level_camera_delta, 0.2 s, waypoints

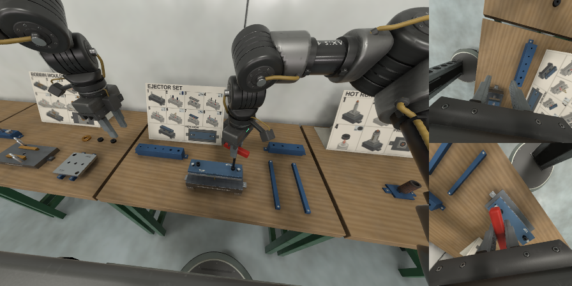R 71 360 311, 1 100 1, -59 1 -81, 18. L -308 295 351, 0 100 0, 14 0 99, 40. Base. Camera 580, 0 72 70, 100 0 0

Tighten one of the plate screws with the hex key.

R501499500500506500482 L500500501500500500500 B500500500
